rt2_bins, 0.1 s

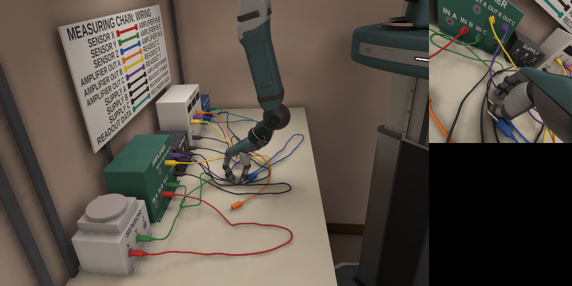R 375 -275 19, 14 10 -99, 54 -84 0, 20, tips 15 30 124, 24 64 125, 6 64 125. Base. Camera 751 503 567, -34 -83 -44, -91 41 -9

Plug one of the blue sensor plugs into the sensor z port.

0 127 129 128 128 128 128 184 128 128 128 128 128 128 128 128 128 128 128 128
